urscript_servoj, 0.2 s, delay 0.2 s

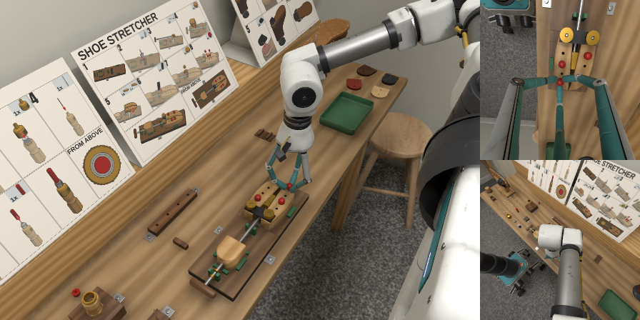R joints 95 85 -119 116 -102 68 -119, 341 -387 83, 0 0 -100, 87 -48 0, 12, tips 0 -11 198, 10 6 198, -12 6 199. Torso joints 422. Base. Camera 105 273 835, 36 -63 -69, -87 -50 0
servoj([1.6550, 1.4902, -2.0829, 2.0163, -1.7725, 1.1793, -2.0696])
rq_move(238)
set_thumb([0.000, -0.011, 0.198])
set_index([0.010, 0.006, 0.198])
set_middle([-0.012, 0.006, 0.199])
set_torso([0.422])
set_base([0.000, 0.000, 0.0000])

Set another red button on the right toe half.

servoj([1.6497, 1.4768, -2.0853, 2.0374, -1.8134, 1.1704, -2.0212])
rq_move(255)
set_thumb([0.000, 0.000, 0.195])
set_index([-0.005, -0.002, 0.192])
set_middle([0.005, -0.003, 0.192])
set_base([0.000, 0.000, 0.0001])
